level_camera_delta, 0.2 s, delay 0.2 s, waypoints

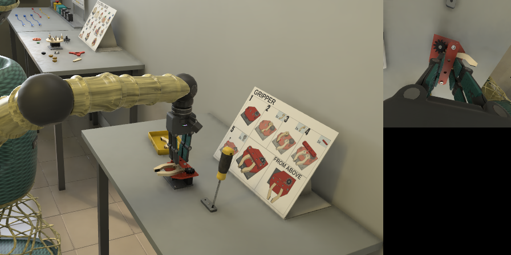R 5 666 1257, 0 100 0, -89 0 -46, 21. Base. Camera 769, 3 41 91, 100 -7 0

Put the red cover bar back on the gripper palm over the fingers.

R500506499500501500479 B500500500
